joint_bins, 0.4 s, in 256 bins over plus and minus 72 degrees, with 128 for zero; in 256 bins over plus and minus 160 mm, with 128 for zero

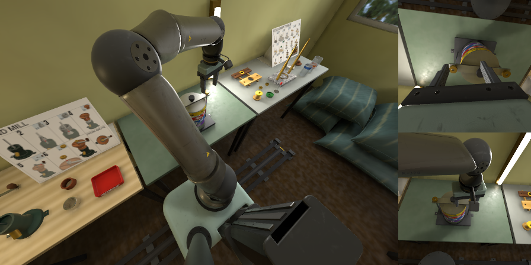R joints -35 32 -90 108 33 75 104, 396 -227 319, 0 0 -100, -20 98 0, 70. Torso joints 472. Camera -10 110 730, 45 -31 -84, -57 -82 0

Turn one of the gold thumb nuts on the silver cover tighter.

done
